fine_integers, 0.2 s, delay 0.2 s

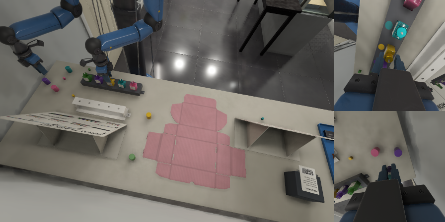R 364 -359 114, 0 1 -100, -25 -97 -1, 13. L 311 -2 94, 0 0 -100, 98 20 0, 32. Base. Camera 813 396 827, -44 -3 -90, -18 98 6
36364,-35912,11375,-31105,3949,-53,1324,31127,-155,9387,-19875,-24315,63,3152,0,0,0

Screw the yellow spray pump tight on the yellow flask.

36373,-35917,11376,-31106,3949,-52,709,31123,-157,9397,-19800,-24380,65,1252,3,14,3
